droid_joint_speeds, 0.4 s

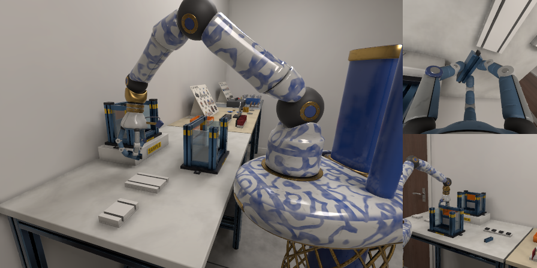R joints 10 47 -38 89 44 58 -113, 518 -264 80, 12 12 -98, 64 75 17, 27, tips 0 -19 147, 19 11 146, -19 12 146. Torso joints 595. Base. Camera 419 466 355, -20 -94 -28, -98 21 1

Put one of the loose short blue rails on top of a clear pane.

[-0.49, -0.44, -0.10, 0.46, -0.21, -0.12, 0.22, 0.92, 0.000, 0.000, 0.000, 0.000, 0.000, 0.000, 0.000, 0.000, 0.000, -0.001, 0.000, 0.000, 0.000]
